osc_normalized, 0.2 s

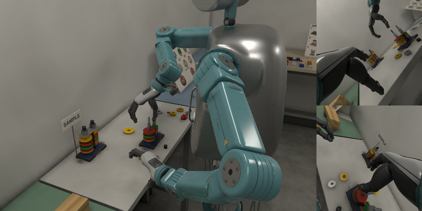R 346 41 163, 0 0 -100, 90 43 0, 59, tips 15 10 124, 21 84 125, 4 84 125. L 274 250 82, 55 -33 -77, -66 40 -64, 96, tips 15 12 123, 21 -106 124, 4 -106 125. Base. Camera -36 970 710, 30 -85 -44, -94 -33 0

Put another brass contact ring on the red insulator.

[-0.017, 0.130, -0.186, -0.003, 0.004, 0.146, -0.15, -0.003, 0.011, 0.000, 0.000, -0.007, 0.000, 0.000, -0.005, 0.000, 0.000, 0.000, 0.000, 0.000, 0.000, 0.000, -1.00, 0.000, 0.000, 0.000, 0.000, 0.000, 0.000, 0.000, 0.000, 0.000, 0.000, 0.000, 0.000]
